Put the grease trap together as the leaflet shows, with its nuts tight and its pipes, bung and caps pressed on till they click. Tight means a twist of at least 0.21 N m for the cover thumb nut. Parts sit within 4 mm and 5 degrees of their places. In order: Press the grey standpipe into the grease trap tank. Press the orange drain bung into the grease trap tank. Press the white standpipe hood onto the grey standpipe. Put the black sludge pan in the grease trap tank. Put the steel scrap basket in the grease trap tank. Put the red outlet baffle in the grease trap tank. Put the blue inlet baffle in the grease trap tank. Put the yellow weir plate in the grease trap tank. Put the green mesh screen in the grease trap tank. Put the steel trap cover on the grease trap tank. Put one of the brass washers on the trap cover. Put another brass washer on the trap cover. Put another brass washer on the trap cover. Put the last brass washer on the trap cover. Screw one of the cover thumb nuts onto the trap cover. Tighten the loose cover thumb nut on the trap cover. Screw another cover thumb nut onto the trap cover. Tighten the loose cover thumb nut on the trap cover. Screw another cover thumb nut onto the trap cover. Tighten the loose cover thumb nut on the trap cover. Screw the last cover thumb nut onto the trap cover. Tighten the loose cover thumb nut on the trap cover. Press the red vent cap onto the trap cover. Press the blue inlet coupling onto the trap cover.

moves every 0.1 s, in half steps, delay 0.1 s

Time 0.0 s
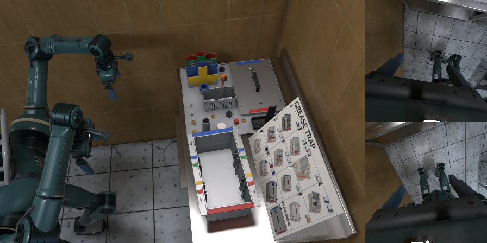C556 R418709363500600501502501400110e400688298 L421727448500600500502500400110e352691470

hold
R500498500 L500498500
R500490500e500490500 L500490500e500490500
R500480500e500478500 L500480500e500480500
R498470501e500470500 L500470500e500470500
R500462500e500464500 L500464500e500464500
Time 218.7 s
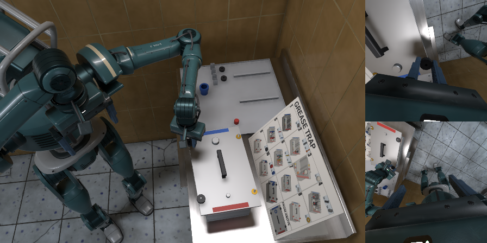C556 R441649343500600501428501431110e381628313 L492742388500600500408500539028e495688464

L502502512
L504502512
L503502510499500503500
L503502510
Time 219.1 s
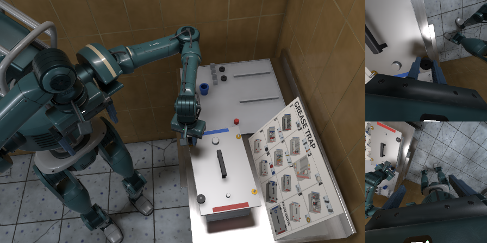C556 R441649343500600501428501431110e381628313 L492743391500600500408500539028e494688466

L503504510500500500500
L503504505
L500506500
L499510498
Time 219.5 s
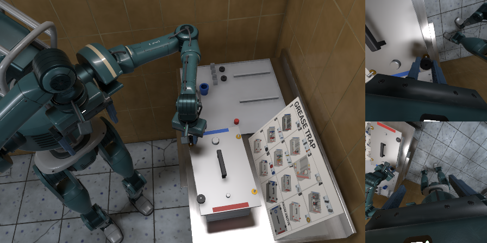C556 R441649343500600501428501431110e381628313 L492743393499600500408500539028e493687468

L500512500
L500510500
L500510500
L500512500
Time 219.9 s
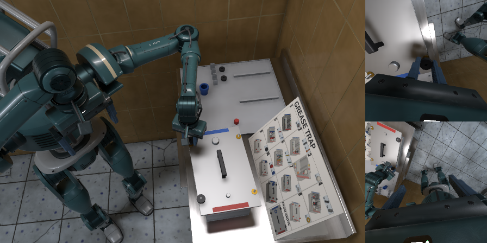C556 R441649343500600501428501431110e381628313 L492746392499600500408500539028e493688468

L500512500
L500510500
hold
hold
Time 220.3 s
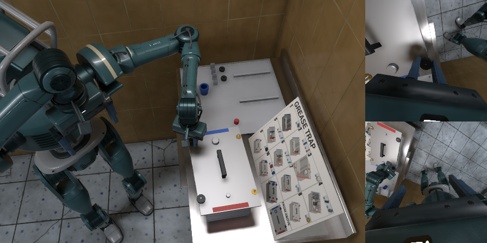C556 R441649343500600501428501431110e381628313 L492748392499600500408500539028e493688468

L501500502500506500505
L500500500500540500500
L500500500500576500500
L500500500500594500500
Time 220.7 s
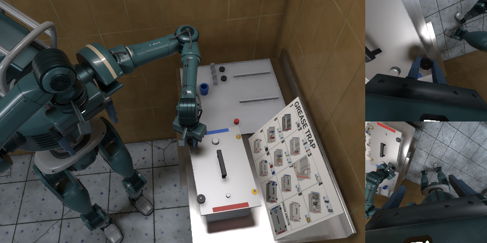C556 R441649343500600501428501431110e381628313 L492748392500600500418500557028e493688468

L500500500500594500500
L500500500500596500500
L500500500498596501500
L500500500498596501500
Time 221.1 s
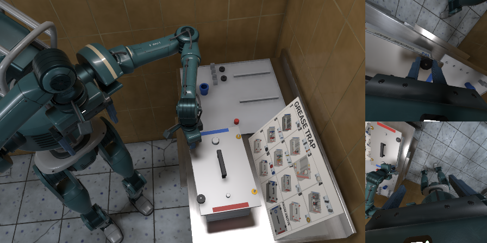C556 R441649343500600501428501431110e381628313 L492748392500600500467500595028e493689468

L500500500500596500500e502492499
L500500500500596500500
L500500500498594501500
L499500498498594501500
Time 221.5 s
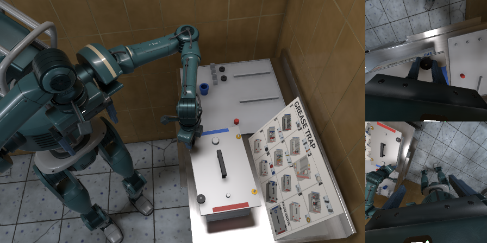C556 R441649343500600501428501431110e381628313 L493748392500600500539500592028e494688468

L499500498500594500500
L499500498498596501500
L499500498498582501514
L499500498500510500507
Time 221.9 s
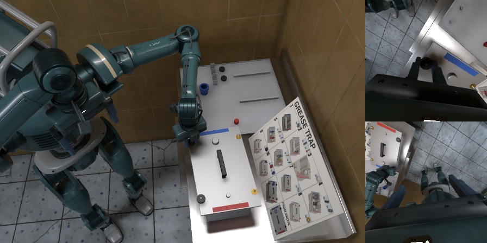C556 R441649343500600501428501431110e381628313 L493748392499600500593501537028e494688468

L500500500500432500500
L501500502500396500500
L500500500500390500500
L500500500502390499500e502496499
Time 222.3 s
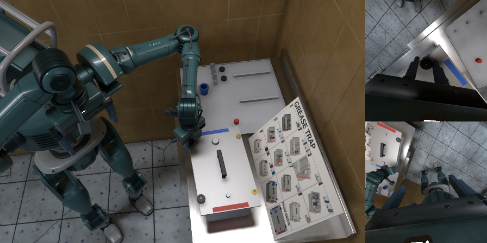C556 R441649343500600501428501431110e381628313 L492748392499600500565501576035e493688468

L500500500502392499500
L500500500500392500500
L500500500500390500500
L500500500502390499500
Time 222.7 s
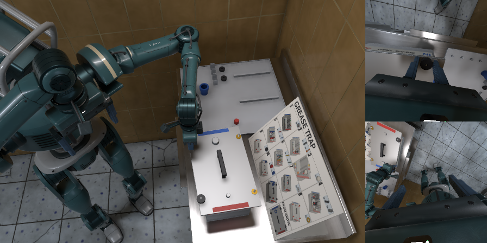C556 R441649343500600501428501431110e381628313 L492748392500600500488500599035e493688468

L500500500502390499500
L500500500500388500500
L500500500500390500500
L500500500500390500500
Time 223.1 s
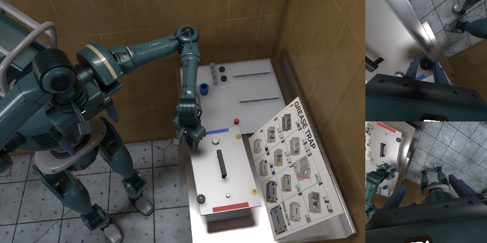C556 R441649343500600501428501431110e381628313 L492748392500600500418500558035e493689468

L500500500500390500500e500496500
L500500500500390500500
L500500500501392502500
L500500500501390502500
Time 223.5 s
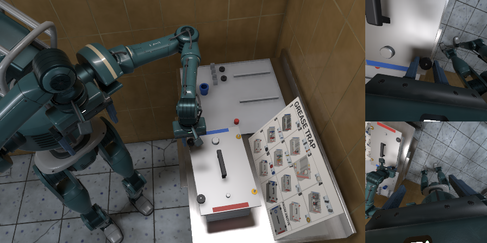C556 R441649343500600501428501431110e381628313 L492748392500600500402500478035e493689468

L500500500502390499500
L500500500502392499500
L500500500500392500500
L500500500500392500500e500494504
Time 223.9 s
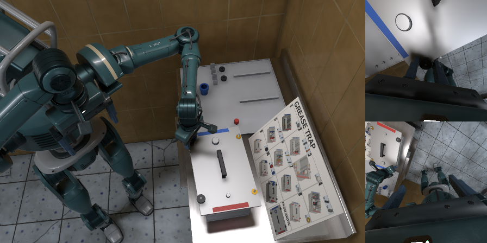C556 R441649343500600501428501431110e381628313 L492748392499600500450500413035e493689468

L500500500500390500500
L500500500500392500500
L499500503500390500500
L501500502502388499500
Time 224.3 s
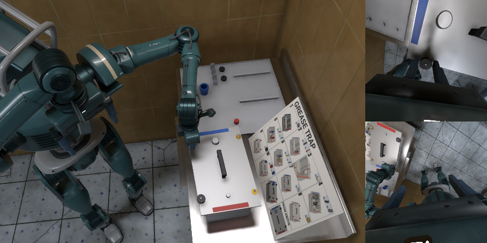C556 R441649343500600501428501431110e381628313 L492748392499600499531500405035e493689468

L500500500502406499489
L499500498500482500500
L500500500498566501500
L500500500498604501500
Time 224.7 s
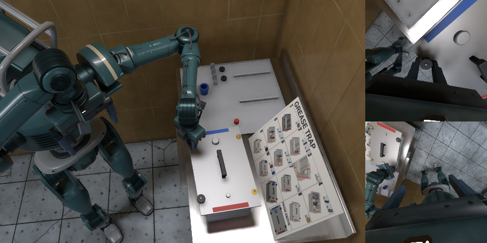C556 R441649343500600501428501431110e381628313 L492748392500600500562500422029e493690468

L500500500500610500495
L500500500500610500500e502492499
L500500500498610501500
L500500500498610501500
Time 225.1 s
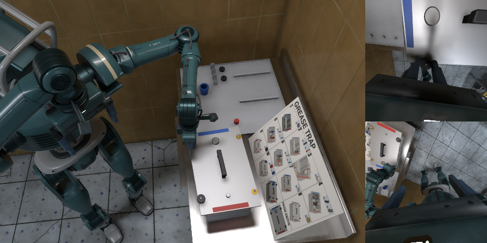C556 R441649343500600501428501431110e381628313 L493748392499600500484500401029e493689468

L500502500500610500500
L500500500500610500500
L500500500498610501500
L500500500498610501500
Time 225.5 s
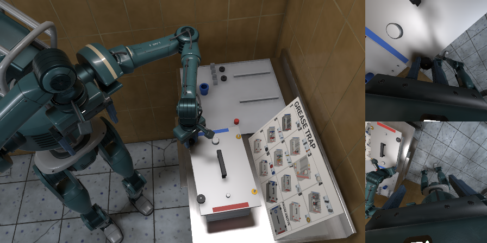C556 R441649343500600501428501431110e381628313 L493748392500600500416500445029e493689468

L500500500498610501500
L500500500500610500500
L500500500500610500500
L500500500500612500500e502492499
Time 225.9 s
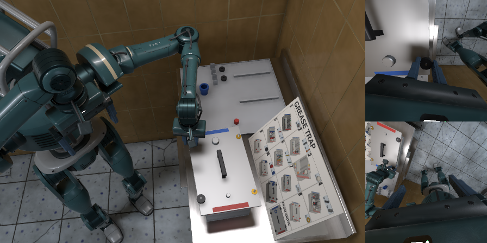C556 R441649343500600501428501431110e381628313 L493748392500600500403500525029e493689468

L500500500500612500500
L500500500498610501500
L500502500498608501500
L500500500500610500500
